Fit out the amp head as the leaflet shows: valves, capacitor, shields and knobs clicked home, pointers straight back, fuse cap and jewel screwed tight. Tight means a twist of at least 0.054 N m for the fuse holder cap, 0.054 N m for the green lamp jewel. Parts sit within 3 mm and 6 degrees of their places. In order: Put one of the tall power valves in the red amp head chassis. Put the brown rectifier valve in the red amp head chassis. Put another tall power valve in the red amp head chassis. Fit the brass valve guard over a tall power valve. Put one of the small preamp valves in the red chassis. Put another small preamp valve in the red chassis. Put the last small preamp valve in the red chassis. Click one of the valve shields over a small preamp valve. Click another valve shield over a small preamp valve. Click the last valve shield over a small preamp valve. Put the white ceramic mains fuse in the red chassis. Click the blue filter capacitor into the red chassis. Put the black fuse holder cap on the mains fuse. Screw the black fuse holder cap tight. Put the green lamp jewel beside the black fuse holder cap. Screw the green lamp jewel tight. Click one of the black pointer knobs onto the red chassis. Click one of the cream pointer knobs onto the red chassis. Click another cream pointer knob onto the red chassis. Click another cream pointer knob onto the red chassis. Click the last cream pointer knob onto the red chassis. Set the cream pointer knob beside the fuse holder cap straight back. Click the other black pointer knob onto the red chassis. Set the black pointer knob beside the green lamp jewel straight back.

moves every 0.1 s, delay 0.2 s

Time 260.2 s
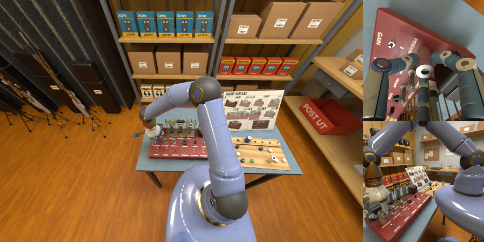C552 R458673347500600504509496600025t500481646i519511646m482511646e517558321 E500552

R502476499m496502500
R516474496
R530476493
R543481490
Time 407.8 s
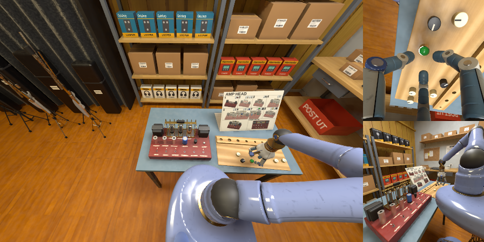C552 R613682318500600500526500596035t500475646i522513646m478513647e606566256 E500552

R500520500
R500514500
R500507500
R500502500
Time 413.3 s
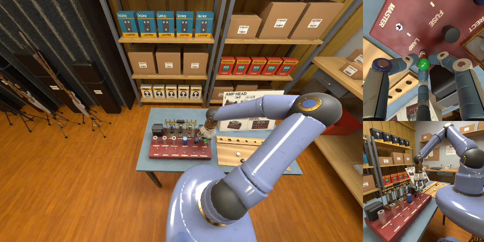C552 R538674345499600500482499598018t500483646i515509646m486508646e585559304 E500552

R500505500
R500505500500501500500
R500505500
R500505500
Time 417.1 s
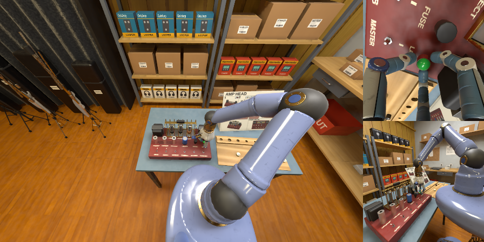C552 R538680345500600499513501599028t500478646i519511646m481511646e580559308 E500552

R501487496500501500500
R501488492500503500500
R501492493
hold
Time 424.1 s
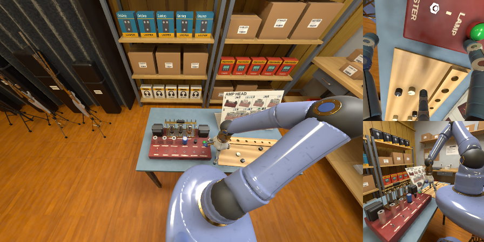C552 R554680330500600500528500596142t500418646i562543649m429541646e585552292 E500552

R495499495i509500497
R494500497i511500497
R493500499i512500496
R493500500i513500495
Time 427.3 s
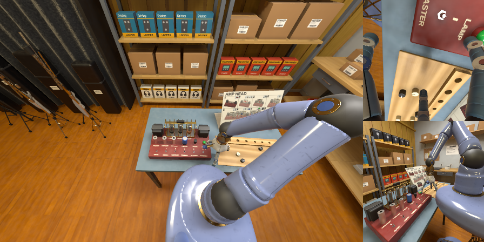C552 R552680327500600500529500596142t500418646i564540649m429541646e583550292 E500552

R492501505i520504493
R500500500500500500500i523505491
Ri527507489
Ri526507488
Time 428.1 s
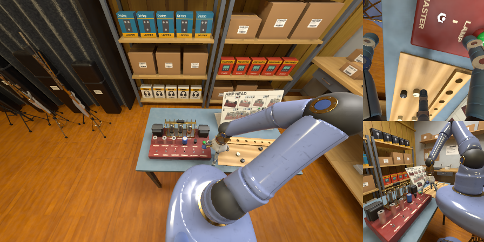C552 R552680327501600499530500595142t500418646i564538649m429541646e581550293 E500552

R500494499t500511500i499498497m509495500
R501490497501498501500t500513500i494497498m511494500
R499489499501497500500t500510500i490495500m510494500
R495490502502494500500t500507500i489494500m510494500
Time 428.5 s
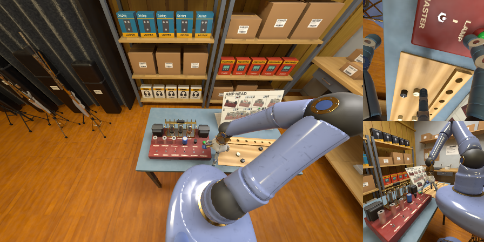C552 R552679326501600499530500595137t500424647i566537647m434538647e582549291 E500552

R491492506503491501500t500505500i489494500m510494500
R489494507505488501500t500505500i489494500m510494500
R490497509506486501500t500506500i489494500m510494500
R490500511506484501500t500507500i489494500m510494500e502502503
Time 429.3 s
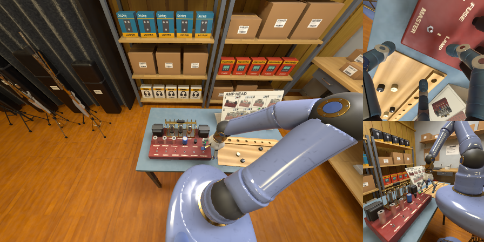C552 R546674332498599511499489599084t500444647i540523647m459523647e579547289 E500552

R490500516504491500500t500511500i490494500m511494500
R490500517502495500500t500512500i490494500m511494500
R490502518501498500500t500512500i496498500m505497500
R491503516t500512500i496498500m504497500
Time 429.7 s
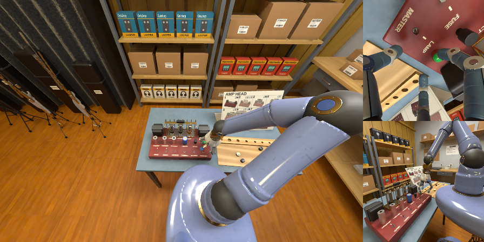C552 R541674338495598517481482597056t500456647i528516647m472516647e579548292 E500552

R495502509t500512500
R499500503t500502499i495497498m506497498
Rt500500499i499500500m501500500
Rt500502500i499500500m501500500
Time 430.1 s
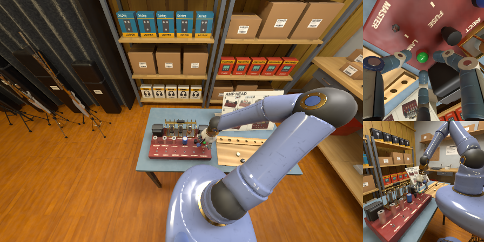C552 R537675344495598518480482596036t500472647i522513647m478512647e579551298 E500552

R500501500t500507499i495497498m505497498
R500503500500499501500t500511497i489494495m511494495
R499506501500498501500t500501501i501501501m498501501
R500508501
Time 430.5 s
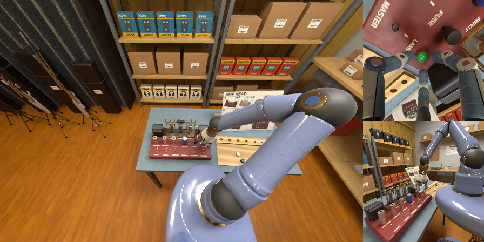C552 R538675345495598518480481596030t500475646i519511646m481511646e579551298 E500552

R500509500t500496502
R500507500i503501501
R500504500
hold
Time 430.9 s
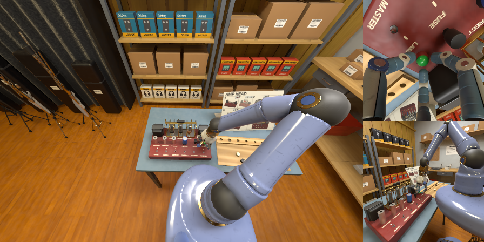C552 R537679345493598518478481596029t500477647i519512646m481511647e580553301 E500552

hold
Rt500502500i499499500m501499500
Rt500505500i496497500m505497500
Rt500505500
Rt500505500i495498500m505497500
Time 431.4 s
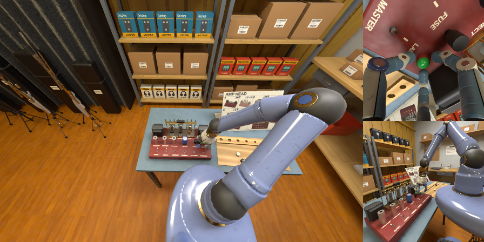C552 R537680345493598518478481596030t500477647i520512647m480512647e580554302 E500552

Rt500505500i495498500m505497500
Rt500500499i495498500m501500500
Rt500504498i496497498m505497497
Rt500508496i491495495m511494494
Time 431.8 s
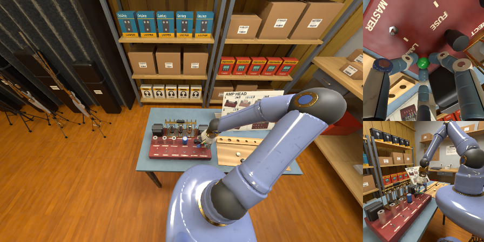C552 R537680345493598518478481596020t500482648i516509647m484509648e580554302 E500552

Rt500510496i489494493m513493493
Ri491495495m511494495
Rt500508497
Rm510493495
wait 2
R500500500500504500500t500509496i490494495m511493494e501501500
R500500500500509500500e499500501
R499500500500512500500m511492494
R499500500500512500500
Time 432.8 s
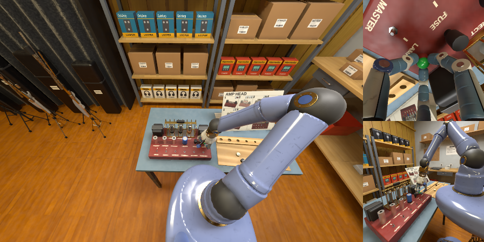C552 R537680345494598518480481596018t500482647i514508646m485509647e580554302 E500552

R499500500500512500500t500510496i488495494m512491493
R499500500501513500500t500511495i486495493m513490492
R499500500501513500500
R499500500500512500500
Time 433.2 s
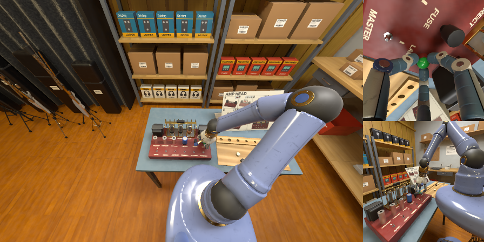C552 R537680345497598519497481598018t500482647i515507646m486509647e578553303 E500552

R499500500500510500500m512489492
R499500500500507500500
R500500500500505500500
R500500500500504501500
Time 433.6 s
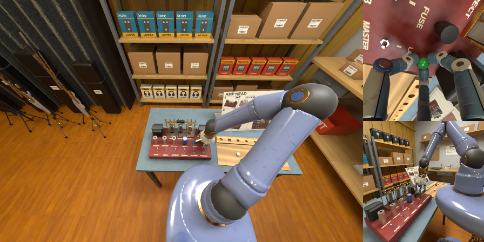C552 R537680345500598520514481597017t500483646i515507646m486509647e575552304 E500552

R499500500500504501500e503502501
R499500500500505500500i485496493m511489493
R499500500500505500500
R499500500500504500500
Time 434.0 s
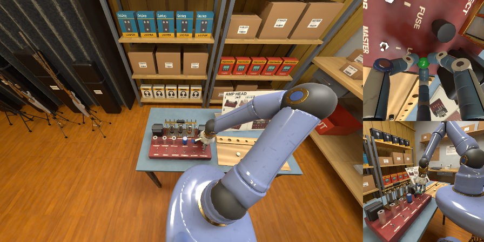C552 R537680345501598520520481596017t500483646i515507646m486509646e575552304 E500552

R500500500500504500500
R500500500500505500500
R499501500500505500500
R500500500500499500500i485497493m511488493
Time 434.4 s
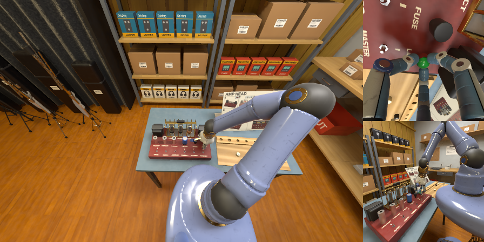C552 R537680345503598520526480594017t500483646i515507646m486509646e575552304 E500552

hold
hold
hold
hold
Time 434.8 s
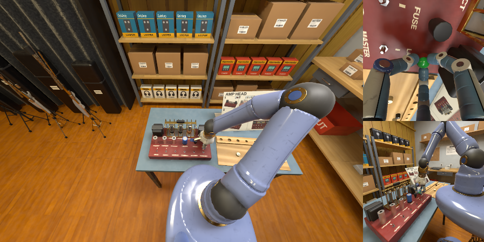C552 R537680345503598520527480594016t500483646i514507646m487508646e574552304 E500552

R500498500t500507497i491498496m507492496
R500497500t500502499i498500499m502498499
R500497500t500499500i501500500m499501500
R500497500t500499500i502501500
R500495500t500498500i502501500m498502500
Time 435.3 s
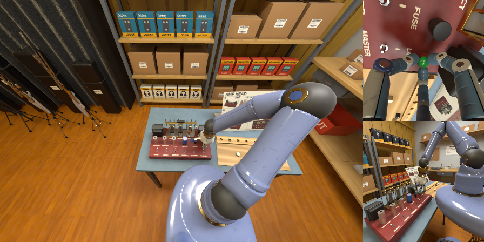C552 R537679345503598520527480594017t500482647i514508646m486507646e574552304 E500552

R500492500t500497500i503501500m497502500
R500483500t500496500i504503500m495503500
R504475498500499500500t500496500i504503501
R518474492499496500500m497502500e509486463
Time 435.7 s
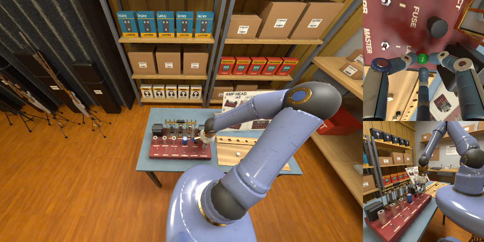C552 R537676344503598520527480594023t500479647i517509646m484509646e574550302 E500552

R534478486497492501500e524494455
R546485482495489501500i501501500e533502452
R551492480495487500500e536510454
R552496479495485500500e537516456
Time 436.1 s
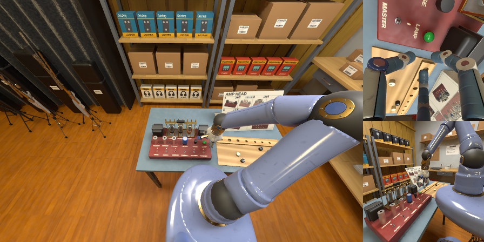C552 R547666341501598518520482596030t500476647i520511647m480512646e577544287 E500552

R553498478494484499500e534519458
R553501478494484499500e529520463
R552504479494484499500e524520468
R551508479494484498500e520520474
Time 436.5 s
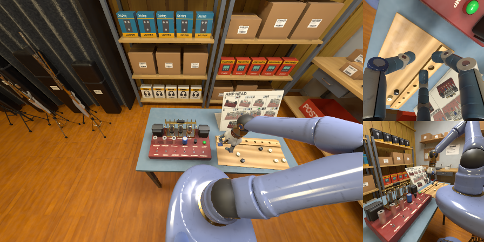C552 R569664332498599510498489599031t500476647i520512646m480512646e592550268 E500552

R550513479495485497500e517520480
R543521482496487497500e516520488
R535527486496490498500
R523528491497493498500
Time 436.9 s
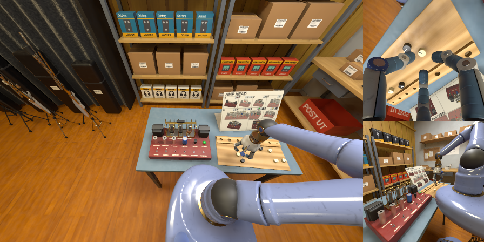C552 R590668323498600503475496597031t500476647i520512646m480512646e601559255 E500552

R512525495498495498500
R504515498
hold
R500501500
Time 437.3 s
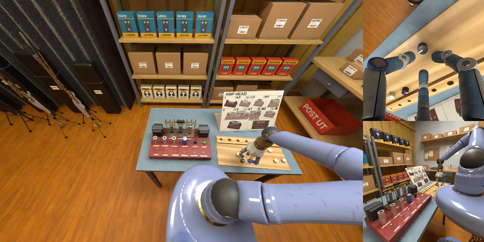C552 R598679319499600499466500594031t500476647i520512646m480512646e607567255 E500552

hold
R500502500t500498500i502501500m498501500
R500509500
R500518500e508512505
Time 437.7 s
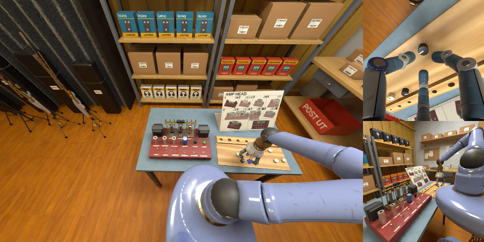C552 R598680319500600499466500594031t500476647i520512646m480512646e607567256 E500552

R501523500500500499500e510515507
R501523499
R500519499
R500515500
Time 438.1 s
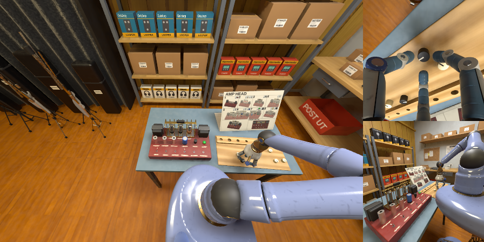C552 R598688319500600499466501594035t500474647i522513646m478513646e610572258 E500552

R500508500
hold
hold
hold
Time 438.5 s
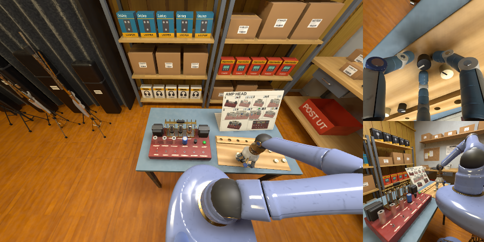C552 R598693319500600499466501594035t500474647i522513646m478513646e612576261 E500552

Rt500503500i498499500m502499500
Rt500505500i496498500m504498500
Rt500505500i496498500
Rt500505500i496498500m504498500
Rt500505500i496497500m504498500
Rt500505500i496497500m504498500
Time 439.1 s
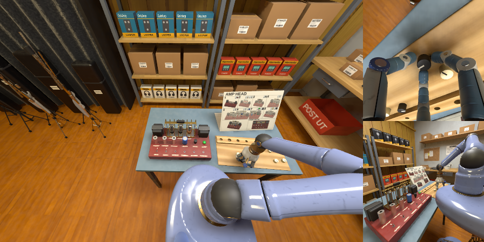C552 R598693319500600500466501594028t500479647i519511647m481511646e612575261 E500552

Rt500505500i496497500m504497500
Rt500503498i496498498m503498498
Rt500507496i491495495m508495495
Rt500511494i486492492m513492492
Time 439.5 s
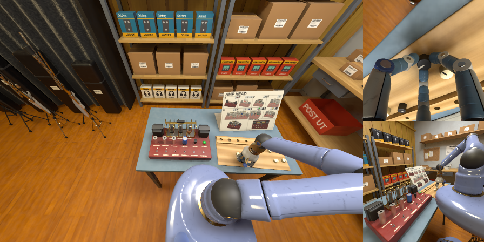C552 R598693319500600499466501594020t500483648i516510647m484510647e612575261 E500552

hold
hold
R499487500501498500500m512493494
R497473501501496500500e490483489
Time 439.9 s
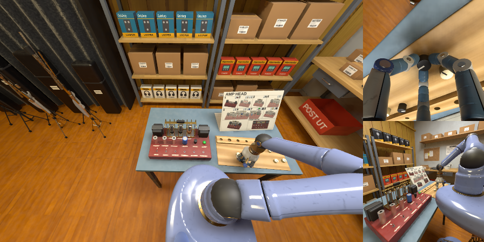C552 R598693319500600499466501594018t500484646i515509646m485509646e612575261 E500552

R489461501500493500500e485476487
R480456502499490500500e483474489
R467458503500487500500
R457466504500485501500
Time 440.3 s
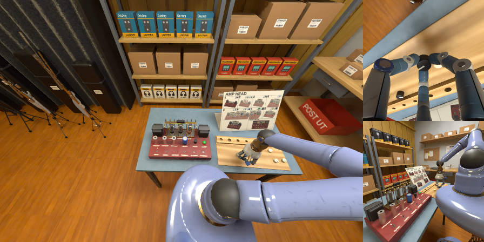C552 R595680320501600500459500591018t500484646i515509646m485509646e608569257 E500552

R450476505499484501500
R446483505499483501500e492490517
R443490505500481501500e495495524
R443495505500481501500e495496531
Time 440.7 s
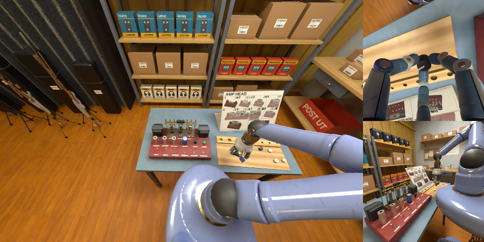C552 R577667321501600500440501580018t500484646i515509646m485509646e600558258 E500552

R441498506500480502500e493497539
R441499506500480502500e491499545
R441499506500479501500e487501550
R441500505500479501500
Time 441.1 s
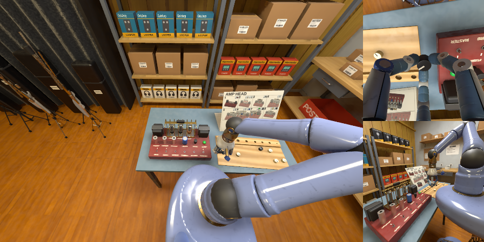C552 R553665324501600500420500560018t500484646i515509646m485509646e597556271 E500552

R442500505500479501500
R442500505500479501500
R442500505500479501500e471509550
R441500505500479502500
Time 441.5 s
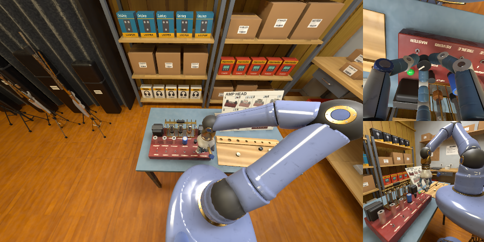C552 R528665326501600501405501533018t500484646i515509646m485509646e588555293 E500552

R442500505500480502500
R441500505500481501500
R441501505500482501500e457515539
R442501505500483501500e457518535
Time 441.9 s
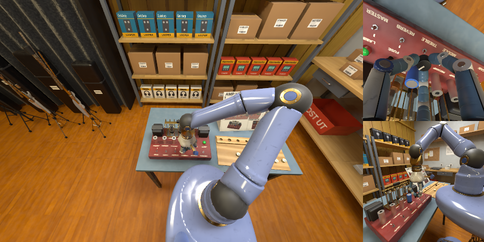C552 R503665328500600500400500503018t500484646i515509646m485509646e573559313 E500552

R443502505500483501500e455518529
R444504504500485501500e453519525
R447507504501487501500e455520520
R453511504501489501500
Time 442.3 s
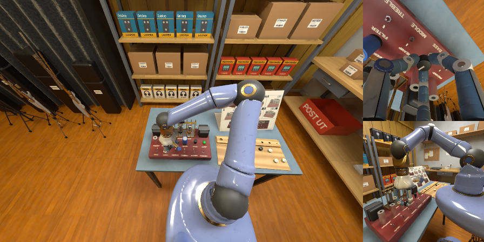C552 R479666330500600499403500478018t500484646i515509646m485509646e554566328 E500552

R466515503500492501500
R480517503501495501500
R492511502501498501500
hold
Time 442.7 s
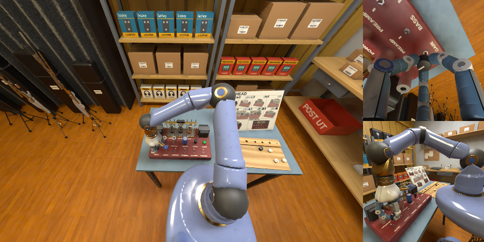C552 R461671331500600499407500464018t500484646i515509646m485509646e536574335 E500552

hold
hold
hold
hold
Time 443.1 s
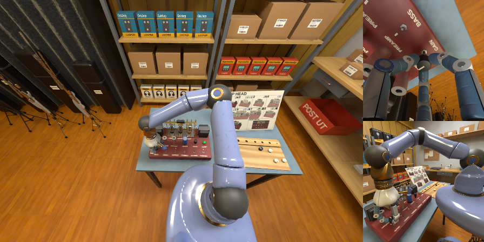C552 R460673332499600500407499463018t500484646i515509646m485509646e533576336 E500552

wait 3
R500501499
R501503499500501500500
R501504498
R501504498500501500500
R501504498500501500500t500509496m512494494
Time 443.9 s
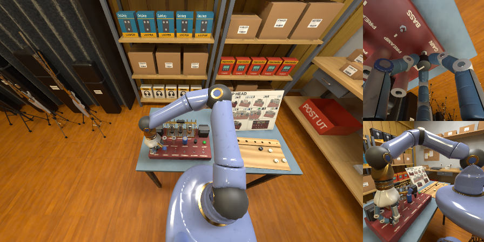C552 R460674331499600500407499464018t500484646i515509646m485509646e534576336 E500552

R501505499500501500500
R501505500500501500500
R500504501
R499503501
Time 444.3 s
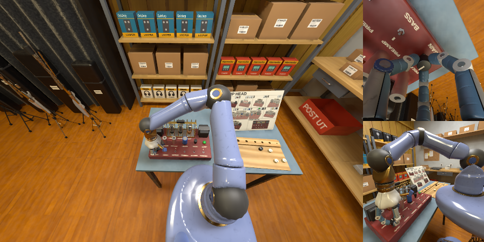C552 R460676331499600500406499465018t500484646i515509646m485509646e533576336 E500552

R499503501
R500504501
R500504500
R500505500
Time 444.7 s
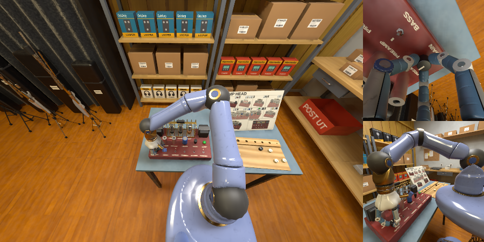C552 R460678331499600500406499465018t500484646i515509646m485509646e532577337 E500552

R501505500
R501505500
R500505499
R500506500e499506503
